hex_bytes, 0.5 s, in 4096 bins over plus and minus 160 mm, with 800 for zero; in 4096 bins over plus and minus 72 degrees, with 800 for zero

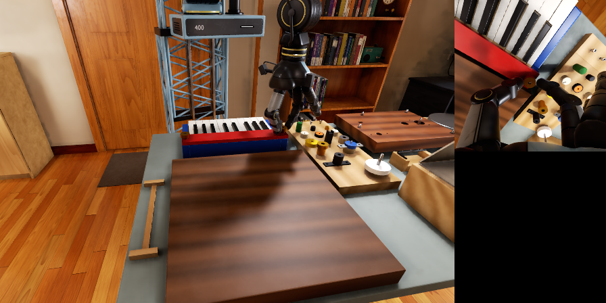R 165 281 636, 0 100 0, 76 0 65, 25, tips 0 -26 176, 30 125 157, 0 23 178, -30 125 157. Camera 337, 1 51 86, 100 -1 0

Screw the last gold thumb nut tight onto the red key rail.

800801800800800800F7E8008E379080078D86080067B74280078385D
